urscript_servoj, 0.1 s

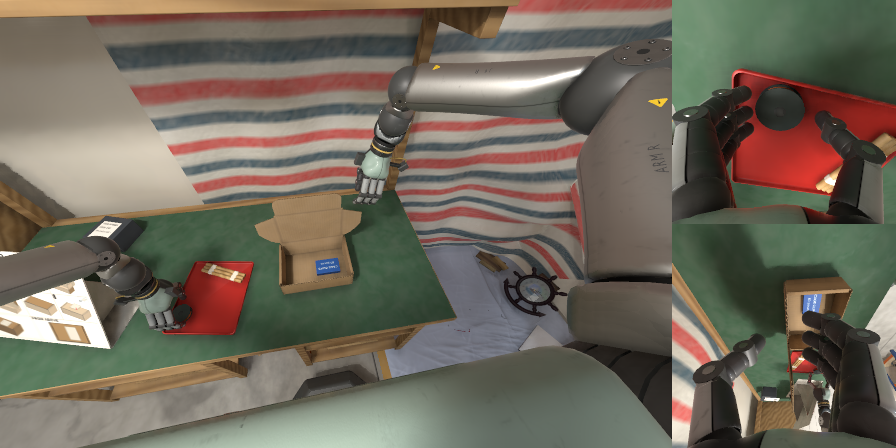R joints 112 33 -120 84 -60 29 -36, 619 -175 1016, 1 26 -96, -100 -1 -1, 40, tips 0 -30 145, 23 28 147, 0 28 147, -23 28 146. L joints 87 63 -122 95 -56 -4 -61, 453 429 774, -2 0 -100, 100 -3 -2, 68, tips 0 44 145, 23 -42 147, 0 -42 147, -23 -42 147. Torso joints 758. Base. Head -10 50. Camera 132 -12 1480, 63 -11 -77, -17 -99 0
servoj([1.9588, 0.5737, -2.0983, 1.4667, -1.0542, 0.5059, -0.6221]) # right
rq_move(175) # right
set_thumb([0.000, -0.030, 0.145]) # right
set_index([0.023, 0.028, 0.147]) # right
set_middle([0.000, 0.028, 0.147]) # right
set_ring([-0.023, 0.028, 0.146]) # right
servoj([1.5198, 1.1057, -2.1305, 1.6610, -0.9826, -0.0686, -1.0618]) # left
rq_move(117) # left
set_thumb([0.000, 0.044, 0.145]) # left
set_index([0.023, -0.042, 0.147]) # left
set_middle([0.000, -0.042, 0.147]) # left
set_ring([-0.023, -0.042, 0.147]) # left
set_torso([0.758])
set_base([0.000, 0.000, 0.0000])
set_head([-0.1733, 0.8729])

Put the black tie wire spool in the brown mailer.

servoj([1.4996, 1.0944, -2.1314, 1.6442, -0.9627, -0.0711, -1.0657]) # left
set_ring([-0.023, -0.043, 0.147]) # left
set_base([0.000, 0.000, -0.0001])
